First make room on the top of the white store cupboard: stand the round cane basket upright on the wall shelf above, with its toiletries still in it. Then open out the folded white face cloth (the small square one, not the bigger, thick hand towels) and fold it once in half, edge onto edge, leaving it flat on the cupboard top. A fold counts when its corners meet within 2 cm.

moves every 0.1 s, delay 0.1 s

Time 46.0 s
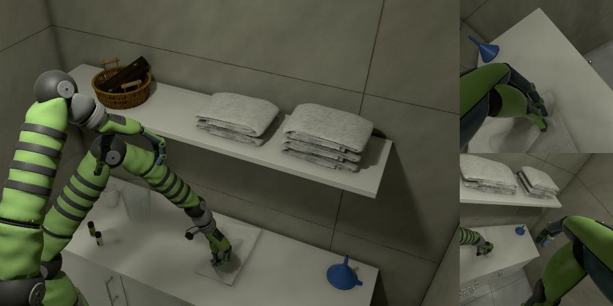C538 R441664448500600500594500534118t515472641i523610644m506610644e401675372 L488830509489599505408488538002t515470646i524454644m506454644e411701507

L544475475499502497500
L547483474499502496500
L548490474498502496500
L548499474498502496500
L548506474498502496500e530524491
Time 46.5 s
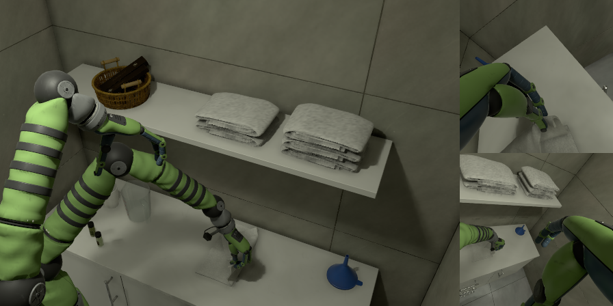C538 R441664448500600500594500534118t515472641i523610644m506610644e401675372 L507822500493600503409493541002t515470646i524454644m506454644e418701497

L547515474499502496500e531528494
L544522475499502496500
L539531478
L533536481499501497500
L525538486
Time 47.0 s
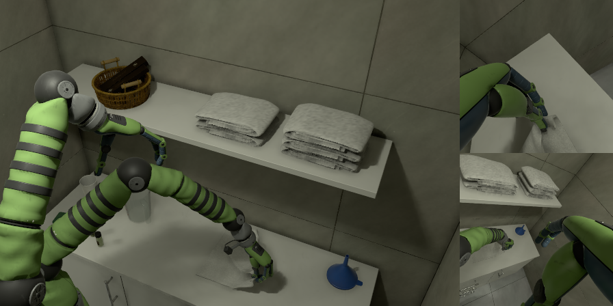C538 R441664448500600500594500534118t515472641i523610644m506610644e401675372 L525830490497600501410497543001t515470646i524453644m506454644e431712493

L518536490
L511533493499500498500
L507528495
L503519497
hold
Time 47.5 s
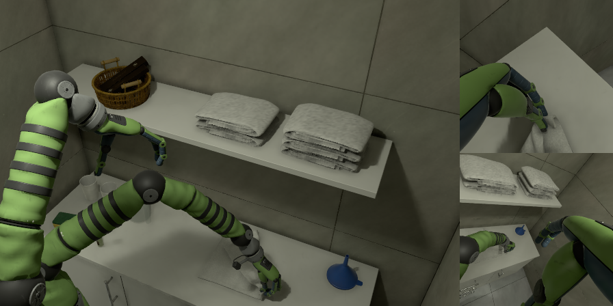C538 R441664448500600500594500534118t515472641i523610644m506610644e401675372 L532844486499600500410499543001t515470646i524453644m506454644e439725494

Lt501484499
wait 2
Lm500505497
Lt500493500i498502497m500498498
Lt500506501i499489500m500487500
Lt500514500i500482499m500484499
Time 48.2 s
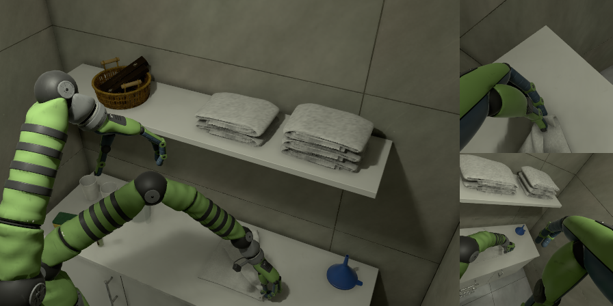C538 R441664448500600500594500534118t515472641i523610644m506610644e401675372 L532846486500600500410500543003t515469646i523451644m506451644e440727495

Lt500517500i500482500m500483500
Lt500510499i500490500m500491500
hold
hold
Lt500501500
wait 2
L499499500
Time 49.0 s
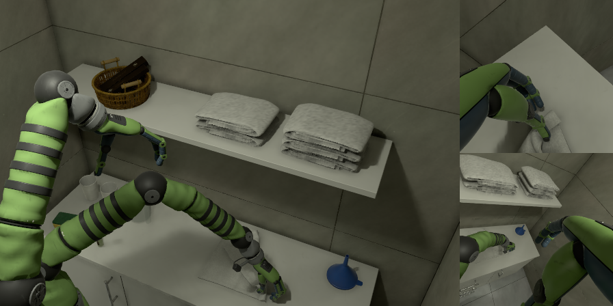C538 R441664448500600500594500534118t515472641i523610644m506610644e401675372 L532846486500600500410500543036t515485646i523433644m506434643e440727495

L499496500
L501485499e497493497
L502473499e494486493
L500467502501498500500e491480492
L493469510501495500500e487477495
L481478523500489500500
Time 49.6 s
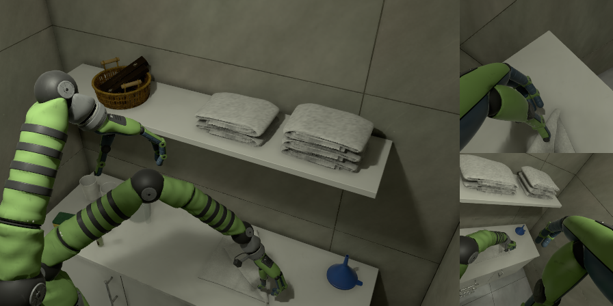C538 R441664448500600500594500534118t515472641i523610644m506610644e401675372 L532838487500600500409500542036t515485646i523433644m506434643e438723494

L469487536500484500500
L461493546500480500500
L456496549500478500500
L455497550500477500500
L455497550500477500500
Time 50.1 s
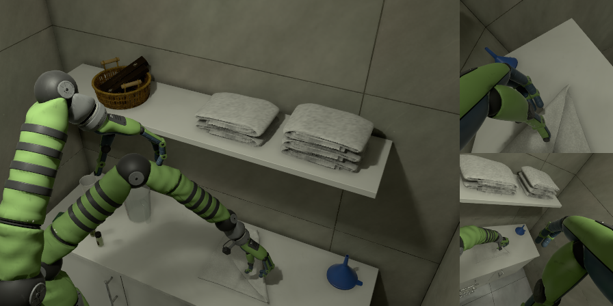C538 R441664448500600500594500534118t515472641i523610644m506610644e401675372 L520834502500600500402500520036t515485646i523433644m506434643e429713499

L455498551501478500500
L455498550501478500500
L455498550501478500500
L455497550500478500500e465492526
L455497550500478500500e467492522
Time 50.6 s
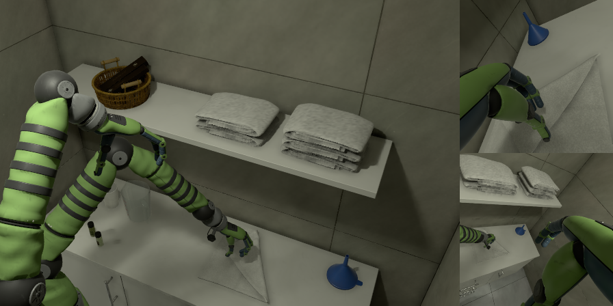C538 R441665448500600500594500534118t515472641i523610644m506610644e401675372 L503833523500600500401501489036t515485646i523433644m506434643e414708513

L459497546500480500500e471493517
L471498532500485500500e480495511
L484499517e490498505
Le498499500
hold
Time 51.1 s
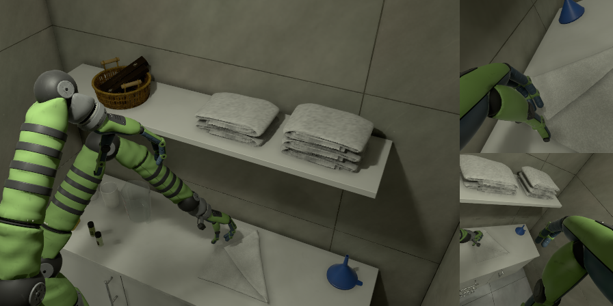C538 R441664448500600500594500534118t515472641i523610644m506610644e401675372 L490833537501600500405501467036t515485646i523433644m506434643e403706520

hold
L501500499500499501500
L512509498500494501500
L524519498500489502500
L531526497500487502500
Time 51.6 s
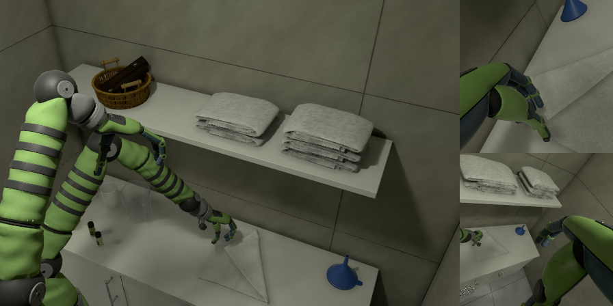C538 R441664448500600500594500534118t515472641i523610644m506610644e401675372 L492834538500600500407500465036t515485646i523433644m506434643e404706519

L528527498500488502500
L518522498500491502500
L509518499500495501500
L503516499
L501514499
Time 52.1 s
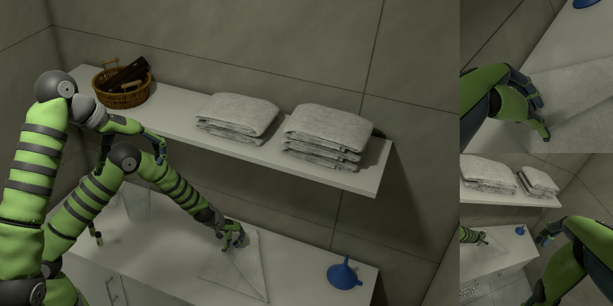C538 R441664448500600500594500534118t515472641i523610644m506610644e401675372 L500844537497600499412497452036t515485646i523433644m506434643e419713513

L500510499
hold
hold
hold
L501500500499500500500t500497500i500502500m500502500
L502501501499500501500t500495500i500504500m500505500
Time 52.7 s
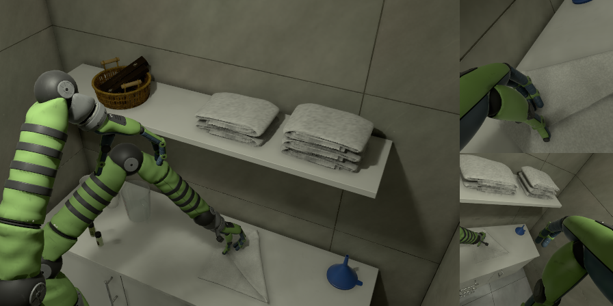C538 R441664448500600500594500534118t515472641i523610644m506610644e401675372 L501847537497600499412497452036t515485646i523433644m506434643e420717517

L503502502498500503500t500495500i500504500
L504502501497500504500t500495500i500504500m500505500
L503505501497500504500t500495500i500504500m500505500
L503503501497500504500t500495500i500504501
L505498502498500504500t500495500i500503501m500504501
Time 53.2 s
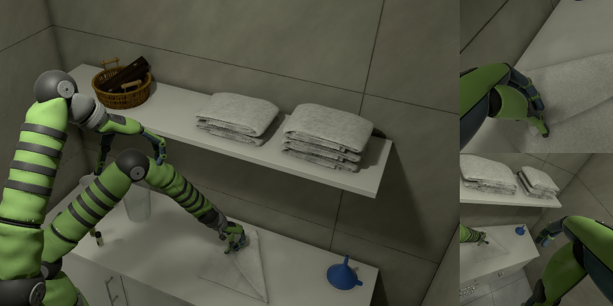C538 R441664448500600500594500534118t515472641i523610644m506610644e401675372 L502848538494600496412492452022t515478647i523440643m506441643e427716506

L506496502497500506500t500495500i500503501m500503501
L506496502497500508500t500495500i500504501m500503501
L505497502497500508500t500496499i501504500m500504500
L503498502498500507500t500496499i501505500m500504500
L501499501t500495499i500505500m500504500
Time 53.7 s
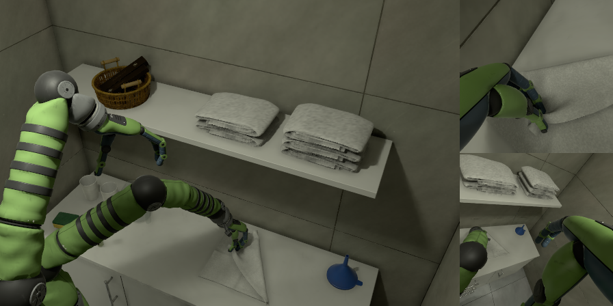C538 R441665448500600500594500534118t515472641i523610644m506610644e401675372 L504847539486599492413484453009t515471646i523447644m506447643e441723483

Lt500495499i500505500m500504500
Lt500499500i500506500m500505500
Li499502499m500505500
Lm500506500
Lt500499500m500506499
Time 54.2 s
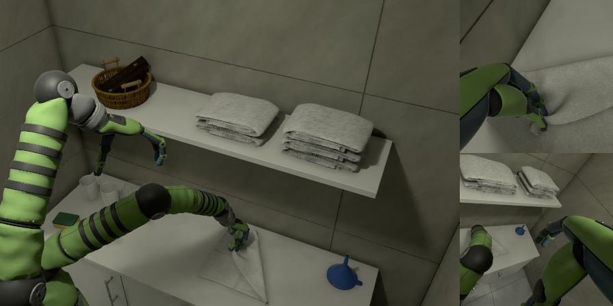C538 R441664448500600500594500534118t515472641i523610644m506610644e401675372 L504847539483598491414480453003t515470646i524452645m506452644e444726480

Li500502499m500502499
Lt500492500i499505498m500503498
Lt500486499i498508497m500504497
Lt501483499i498509496m500506497
L502489497501501497500
L507473493503503493500
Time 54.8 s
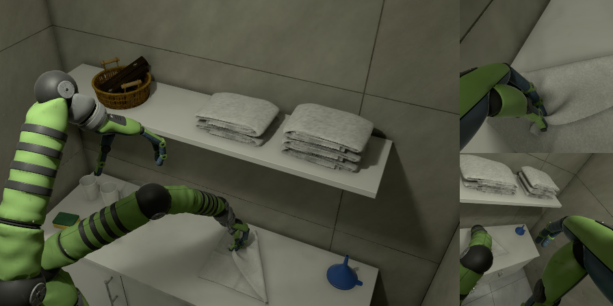C538 R441664448500600500594500534118t515472641i523610644m506610644e401675372 L504847539483598491414480453002t515470646i523453644m507454645e444726480

L517459490504507490500i498509496
L526454489505511490500
L535459490504515491500
L542467491504518491500
L546475493503520490500
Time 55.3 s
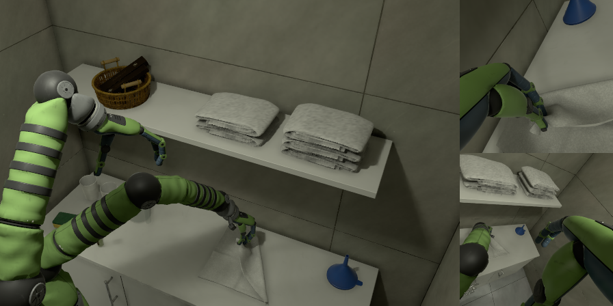C538 R441664448500600500594500534118t515472641i523610644m506610644e401675372 L514833536494600497407493464001t516470646i523453644m507454645e438716481

L548481495502521489500t500484499
L548488497502521489500
L549494499501521489500
L549501499501521489500
L549506501500521488500
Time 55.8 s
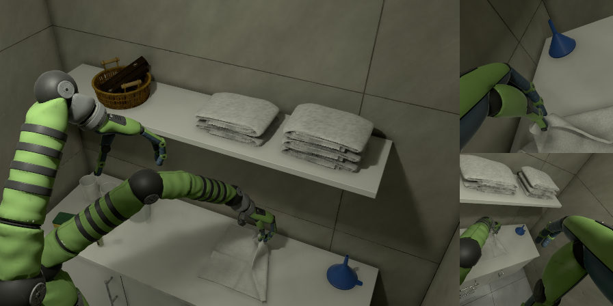C538 R441664448500600500594500534118t515472641i523610644m506610644e401675372 L534828535507600500401507492001t516469646i523452644m507454645e438721490

L549514502499520488500
L548521505499520489500
L542529506499517490500
L535534507499515491500
L524535507498511493500
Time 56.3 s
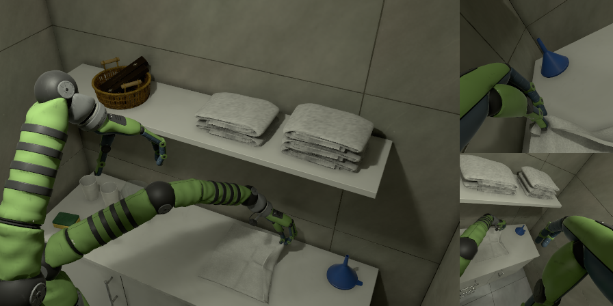C538 R441664448500600500594500534118t515472641i523610644m506610644e401675372 L554835536520598496404521518001t516469646i523452644m507454645e444742501

L516533506
L508525504499504497500
hold
hold
hold
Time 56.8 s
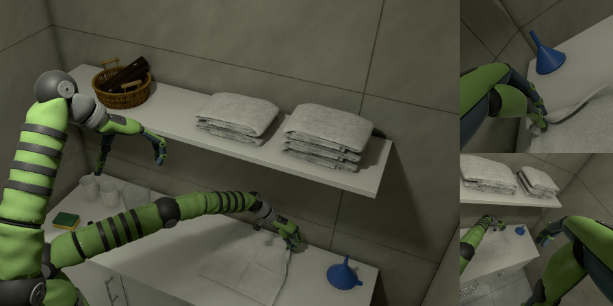C538 R441664448500600500594500534118t515472641i523610644m506610644e401675372 L560846538525597492407526526001t516469646i523452644m507454645e447765507

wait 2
Lt499488499i498506497m499502497
Lt499500501i500495499m499492499
Lt499512500i500485500m500484499
Lt499516500i500483500m500483500
Lt499515499i500486500m500487500
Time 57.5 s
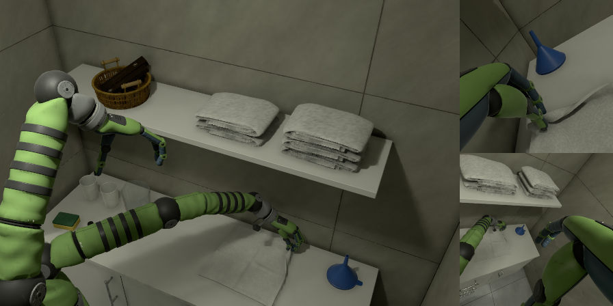C538 R441664448500600500594500534118t515472641i523610644m506610644e401675372 L560846538525597492407526526010t515471647i523446643m506446643e446766507

Lt500507500i500494500
Lt500502500i500499500m500498500
hold
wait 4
L501491499
L503478498
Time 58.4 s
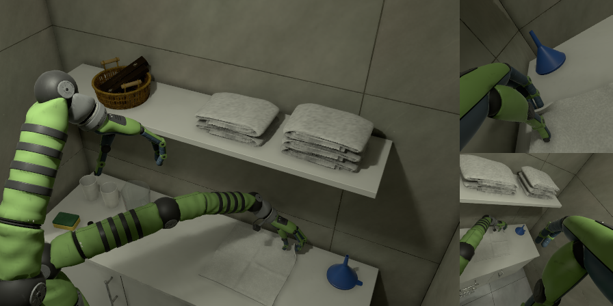C538 R441664448500600500594500534118t515472641i523610644m506610644e401675372 L560846538525597492407526526036t515485647i523434644m506434643e446765507

L500468496
L493465494501500501500
L477473491501501502500
L461483488502502504500e486437498
L447492485502504505500e480434500
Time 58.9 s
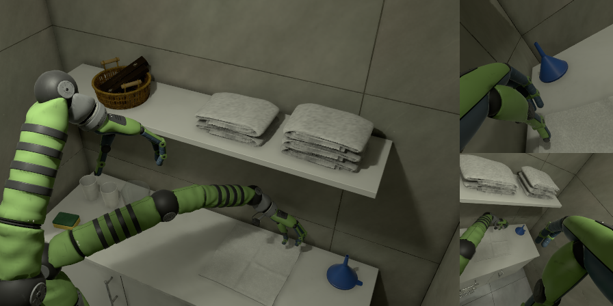C538 R441664448500600500594500534118t515472641i523610644m506610644e401675372 L557835536524597493407525527036t515485647i523434644m506434643e446755505

L438496482502505505500
L434498480502505505500
L432498480502505506500
L432498481502505506500
L432498481502505506500
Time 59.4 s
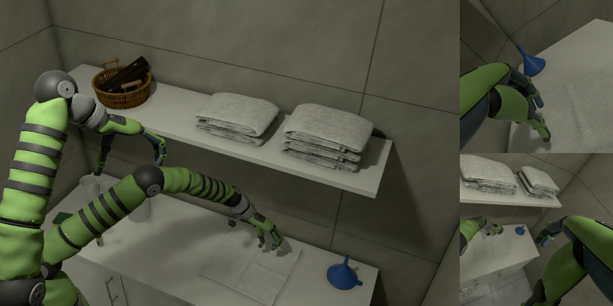C538 R441664448500600500594500534118t515472641i523610644m506610644e401675372 L532834530518598495407518533036t515485647i523434644m506434643e436729506

L431499482502504506500
L431499482502504506500
L431499482502505506500
L432499482502505506500
L432499482502505506500
